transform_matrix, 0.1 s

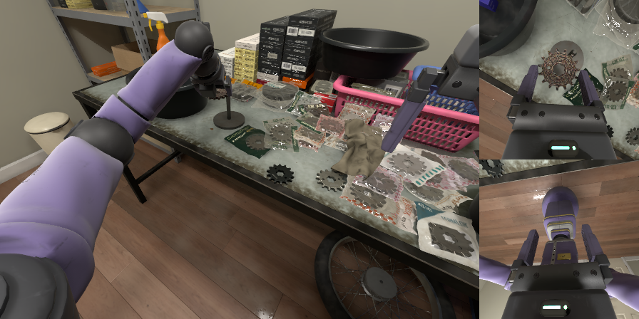R 376 -33 213, 0 0 -100, 0 -100 0, 68. L 538 372 116, 59 30 -75, 47 -88 1, 64. Camera 163 48 329, 61 40 -68, 55 -83 0
right matrix: 1.000 -0.001 -0.001 0.376 -0.001 -1.000 -0.003 -0.033 -0.001 0.003 -1.000 0.213; gripper: 0.068
left matrix: 0.663 0.466 0.586 0.538 0.353 -0.885 0.304 0.372 0.660 0.006 -0.751 0.116; gripper: 0.064

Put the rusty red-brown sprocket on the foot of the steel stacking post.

right matrix: 1.000 -0.001 -0.001 0.376 -0.001 -1.000 -0.001 -0.033 -0.001 0.001 -1.000 0.213
left matrix: 0.662 0.447 0.602 0.573 0.333 -0.895 0.299 0.368 0.672 0.003 -0.740 0.120; gripper: 0.054
